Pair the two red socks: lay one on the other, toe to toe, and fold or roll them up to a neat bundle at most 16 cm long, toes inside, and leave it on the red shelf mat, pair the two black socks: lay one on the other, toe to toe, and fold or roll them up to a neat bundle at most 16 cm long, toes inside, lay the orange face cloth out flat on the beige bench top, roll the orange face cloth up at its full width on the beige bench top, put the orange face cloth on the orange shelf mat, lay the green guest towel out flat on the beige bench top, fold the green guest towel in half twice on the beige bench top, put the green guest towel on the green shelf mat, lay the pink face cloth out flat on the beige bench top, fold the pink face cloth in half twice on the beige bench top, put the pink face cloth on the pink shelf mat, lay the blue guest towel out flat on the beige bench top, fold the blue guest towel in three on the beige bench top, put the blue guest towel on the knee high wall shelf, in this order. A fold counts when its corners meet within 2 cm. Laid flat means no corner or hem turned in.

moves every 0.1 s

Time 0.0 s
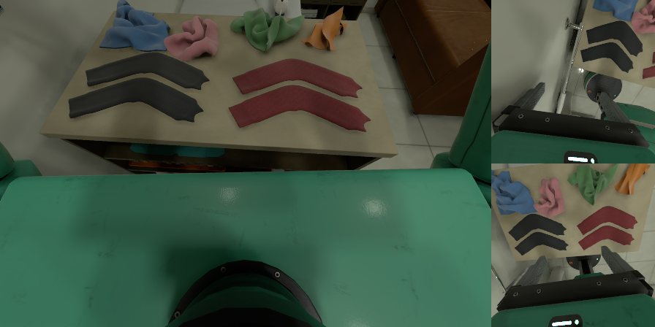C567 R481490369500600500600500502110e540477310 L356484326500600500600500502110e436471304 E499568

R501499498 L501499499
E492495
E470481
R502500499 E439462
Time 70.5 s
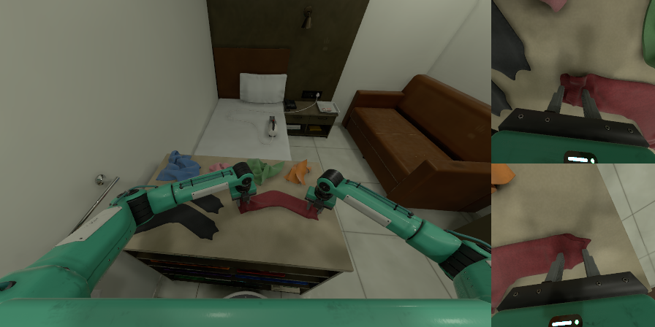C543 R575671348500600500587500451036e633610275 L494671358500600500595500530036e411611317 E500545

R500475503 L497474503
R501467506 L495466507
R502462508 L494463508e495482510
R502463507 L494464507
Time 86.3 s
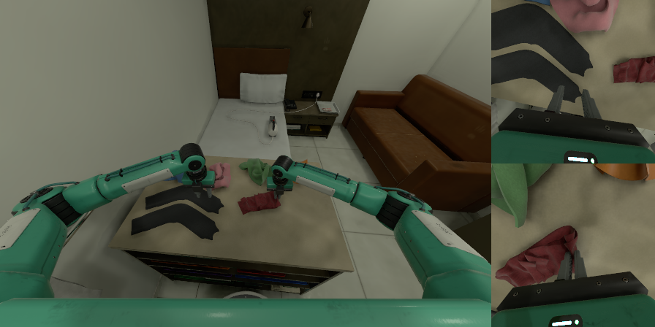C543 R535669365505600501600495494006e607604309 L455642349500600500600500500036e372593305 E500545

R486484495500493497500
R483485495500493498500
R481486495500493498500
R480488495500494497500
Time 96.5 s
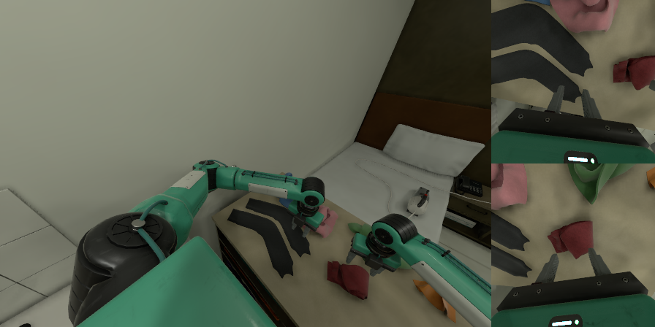C535 R586650322500600500588500453060e626602237 L539644347500600500577500436036e448596366 E540536

E348521
E364519
E388516
E418512
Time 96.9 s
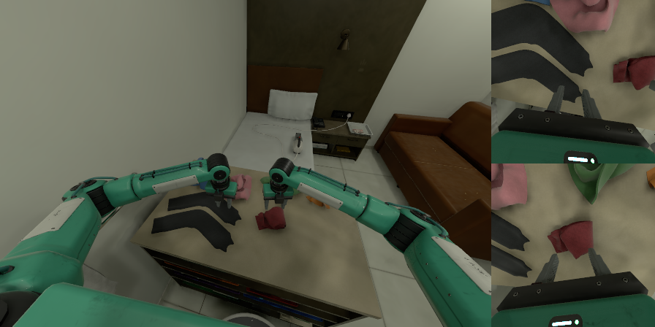C539 R528649355500600500600500504060e605600302 L475643353500600500599500483036e386594324 E510541

E452507
hold
hold
hold
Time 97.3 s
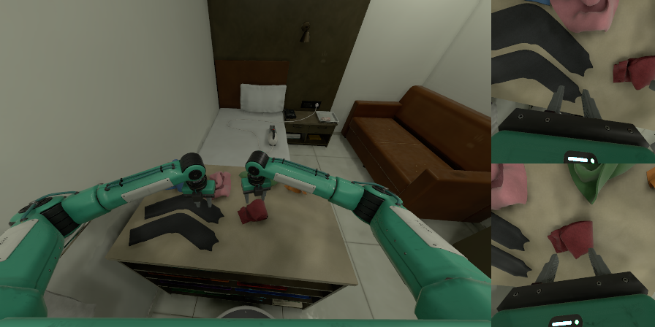C540 R507649359500600500598500521060e592600319 L455642348500600500600500500036e373594305 E500542

hold
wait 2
R508511502499501503500
R515522505499501507500
R519527505498502509500
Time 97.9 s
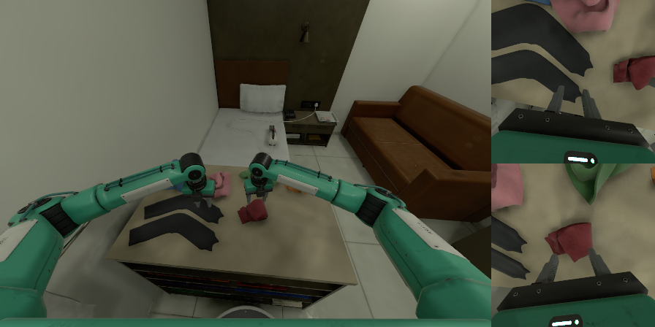C540 R510654360495600499598505520060e595602316 L455642348500600500600500500036e373594305 E500542

R519526505498502509500
R518527506499501509500
R516526505499501509500
R511521502
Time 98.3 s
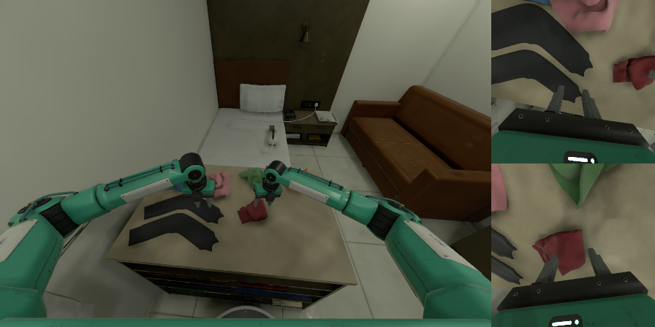C540 R518665363482598497597519517060e603608309 L455642348500600500600500500036e372594305 E500542

R504515500
R500513500
R500513499
R500513499
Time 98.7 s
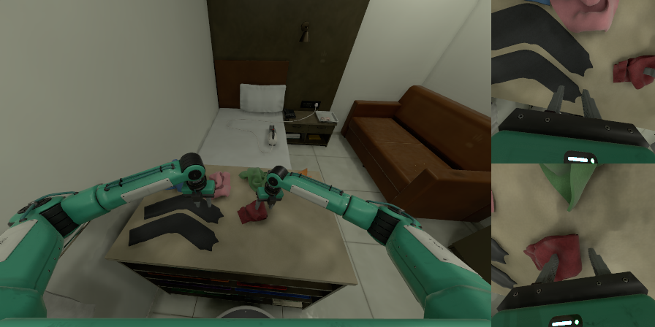C540 R519671363480598497597520517060e602611307 L455642348500600500600500500036e372594305 E500542

R500512499
R500507499
hold
hold
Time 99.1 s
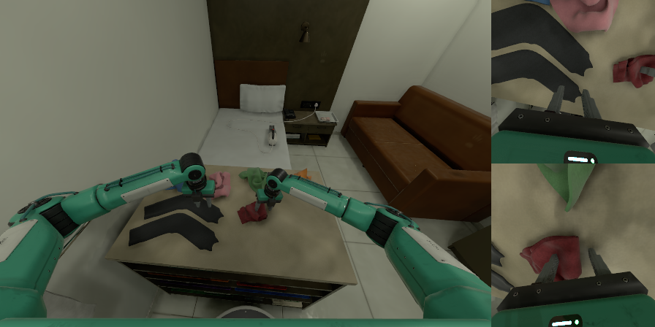C540 R518675364480598497596520517061e602612307 L455642348500600500600500500036e372594305 E500542

hold
R499502498500500501494
R498502498500500502488
R497502498500500502500
R497502498499500502482
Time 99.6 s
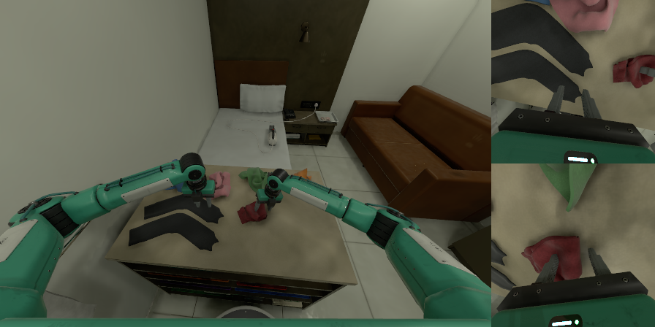C540 R518675363477597497596523517060e602613306 L455642348500600500600500500036e372594305 E500542

R497501498499500502500e499499501
R496501498499500503476
R498502498500501503500
R498503498500501504490
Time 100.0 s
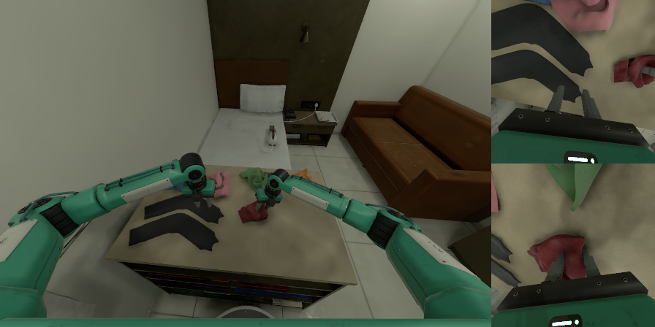C540 R516675363472596496594528516037e603613306 L455642348500600500600500500036e373594305 E500542

R497502498499500505490
R498503498498500505494
R497503498498500507500
R497503497498500508490
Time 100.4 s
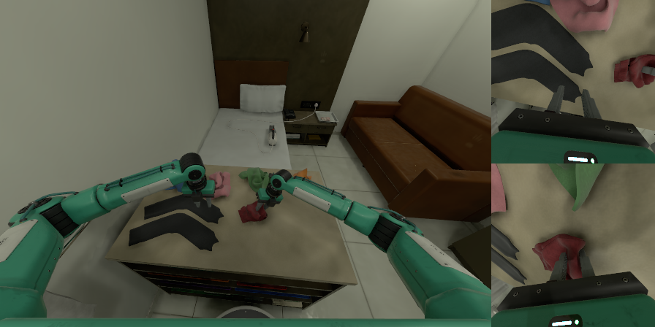C540 R515674363465593494592536516025e604614304 L455642348500600500600500500036e373594305 E500542

R497502497499500510490
R497503498498500511491
R497503498499500507500
R499503497499500502492
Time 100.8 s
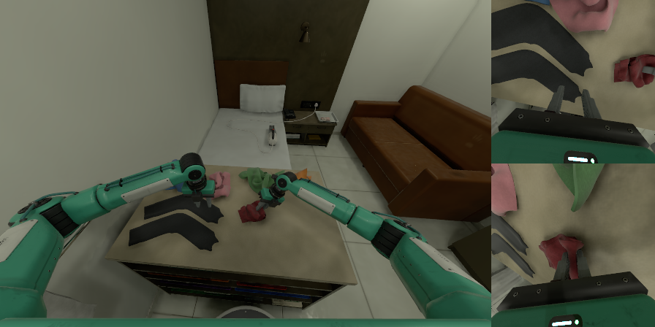C540 R513674363451587492585550515016e605617301 L455642348500600500600500500036e372594305 E500542

R499503498500500500492
R499504498500500500493
R500503497500500500493
R500503497499500499493
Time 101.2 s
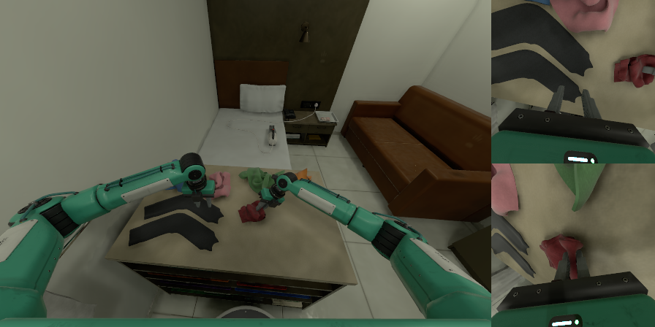C540 R513674363450586493585551515013e605617300 L455642348500600500600500500036e372594305 E500542

hold
hold
hold
hold
R497493498 L501497497
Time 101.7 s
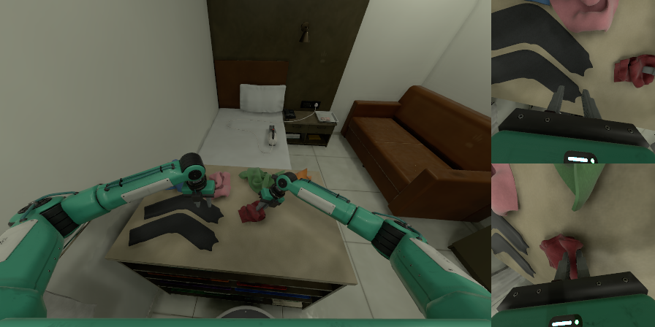C540 R513674363450586492585550514013e605617300 L455642348500600500600500500036e372594305 E500542

R494482497 L502494494
R493474497 L504492492
R496469496 L505492491501500500500
R500465494 L506492489505500500500
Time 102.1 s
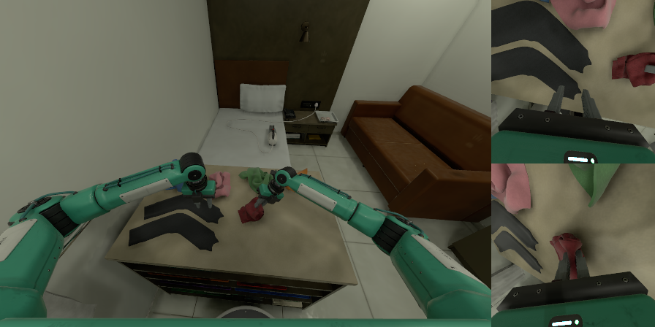C540 R511665362451587492586549514013e606614302 L456640345500600501600500500036e373594305 E500542

R503463492e510486504 L508491487509500500500
R505461489e512485503 L509490485511500500500
R507460488e513485501 L509490484512500500500
R509460487e513486500 L509491484512500500500
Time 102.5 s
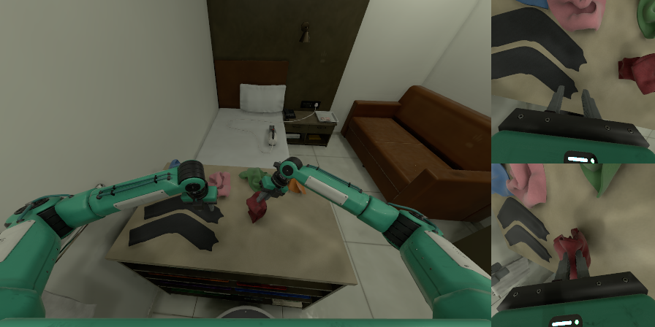C540 R513648358451587492586549514013e612608303 L460636340501599516600500500036e371594304 E500542

R511461488e514486500 L508491486511500500500
R512463487500501500500e515485499 L507491488511500500500
R514464486500503498500 L505491489511500500500
R516464486500504498500 L504491490512500500500
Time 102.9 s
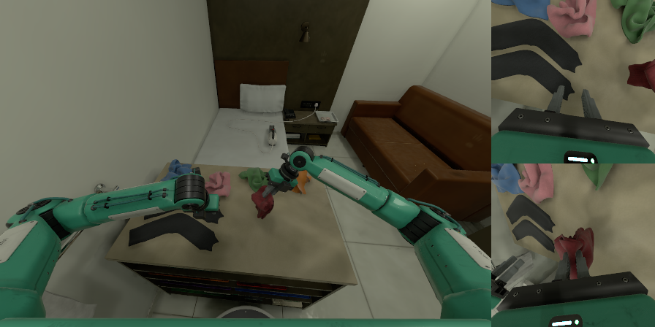C540 R518632353452588494587548512013e619601302 L463632335501594533600500499036e371595304 E500542

R518465485500505498500 L502491491512500500500
R518464485500505497500 L502491492511500500500
R518464485500504497500 L503491492511500500500
R518465486500504497500 L503492492512500500500
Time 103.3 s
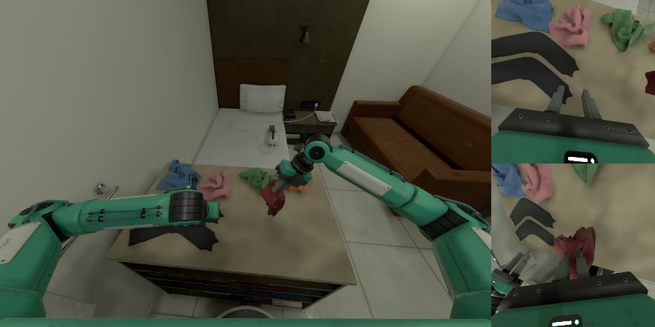C540 R525619347455589497589545507013e626594300 L463629332501588547600499500036e372596303 E500542

R518465486499504498500 L502492492512500500500e503501502
R518464485500505498500 L502491493512500500500
R517467486500505497500 L502492494511500500500
R510479491 L502495495506500500500
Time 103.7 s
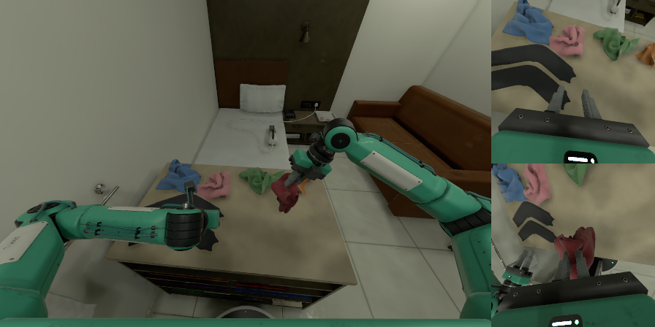C540 R534602341459591501591541500013e632586298 L465625329501578563600499499036e373597304 E500542

hold
hold
hold
hold
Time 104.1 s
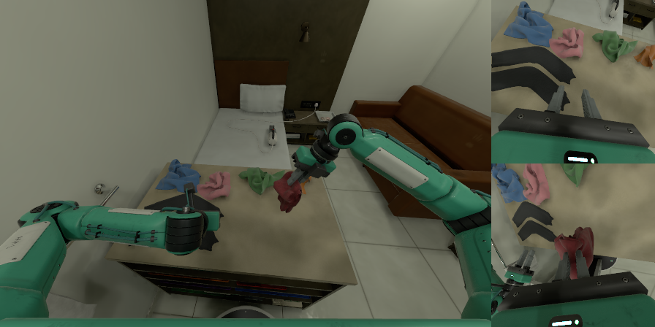C540 R535600340459591500591541500013e632585298 L465625328501577564600500499036e374597304 E500542

hold
R499499498
hold
hold
R499499499
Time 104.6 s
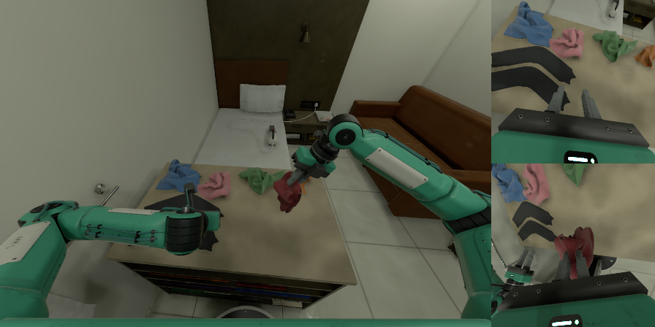C540 R535600340459591500591541500013e632585298 L465625328501577564600500499036e374597304 E500542

hold
hold
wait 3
B500498495
B499492484
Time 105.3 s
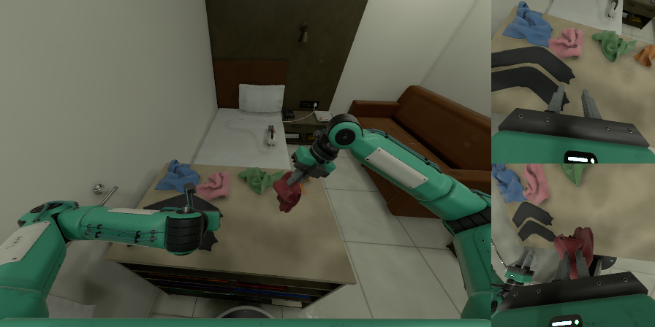C540 R535600340460592500592540500013e632585299 L465625328501577564600499499036e374597304 E500542

B499486470
B498480458
B497475447
L502499499 B496470437
